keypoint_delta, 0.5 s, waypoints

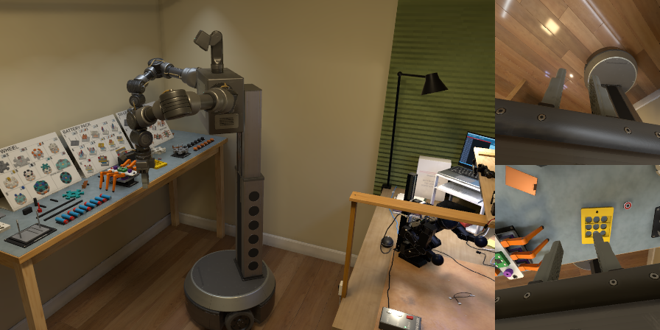R -634 697 2291, 0 100 0, 43 0 91, 45. L -434 700 1577, 0 100 0, -9 0 100, 34. Base. Camera 900, 0 36 93, 100 0 0

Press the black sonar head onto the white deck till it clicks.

R500500501500500500501500500 L500500500500499501500499501 B524500504
